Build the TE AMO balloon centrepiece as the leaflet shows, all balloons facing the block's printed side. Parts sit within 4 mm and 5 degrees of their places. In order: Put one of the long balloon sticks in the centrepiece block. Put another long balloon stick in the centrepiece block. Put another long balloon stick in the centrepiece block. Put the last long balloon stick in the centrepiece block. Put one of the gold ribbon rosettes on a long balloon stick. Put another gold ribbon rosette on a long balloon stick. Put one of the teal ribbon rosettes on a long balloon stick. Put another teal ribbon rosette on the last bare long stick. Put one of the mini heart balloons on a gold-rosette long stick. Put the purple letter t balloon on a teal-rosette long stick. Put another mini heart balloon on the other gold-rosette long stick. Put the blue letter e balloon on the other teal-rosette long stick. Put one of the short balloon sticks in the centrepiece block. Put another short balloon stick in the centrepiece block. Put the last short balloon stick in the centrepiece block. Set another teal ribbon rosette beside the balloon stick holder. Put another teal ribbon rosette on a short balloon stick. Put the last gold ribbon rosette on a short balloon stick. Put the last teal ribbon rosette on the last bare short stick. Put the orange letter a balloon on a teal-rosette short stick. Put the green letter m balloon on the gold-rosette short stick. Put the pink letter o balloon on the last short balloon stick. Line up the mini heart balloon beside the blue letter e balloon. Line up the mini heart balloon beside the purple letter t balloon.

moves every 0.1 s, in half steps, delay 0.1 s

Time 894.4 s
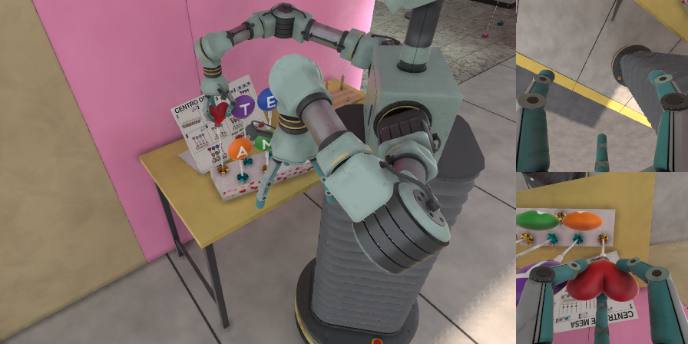C542 R459665514499600502400499509050t500467646i528516646m471516646e521600549 L513628380499600499494501600142t500582646i571459647m429459647e542590320

R496496504502500496500
R496496504502500494500
R496496504
R496498502500500494500i498499499
R494498504502500496500
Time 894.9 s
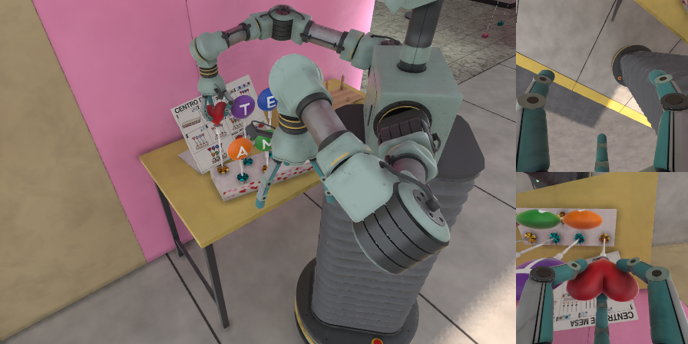C542 R458665515502600503400502509049t500467646i528516646m471516646e519600546 L513628380500600499494501600142t500582646i571459647m429459647e542590320

R494498502502500496500
hold
hold
hold
hold
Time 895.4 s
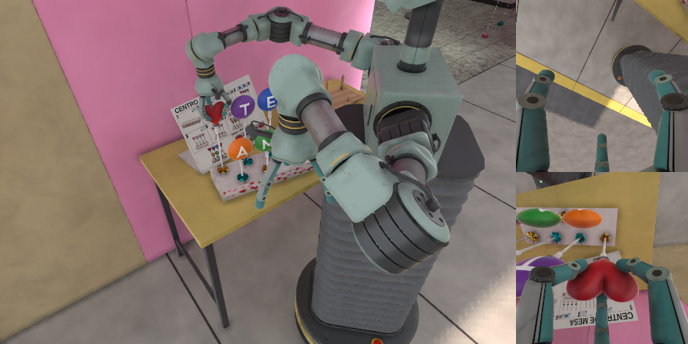C542 R457665515505600503400504509049t500467646i528516646m471516646e518601544 L513628380500600499494501600142t500582646i571459647m429459647e542590320

Rm504498499
hold
hold
R502498502
R502498504
hold
hold
R502496502i499500500
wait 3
Rm502498500
Rt500501500i499500500m501499500
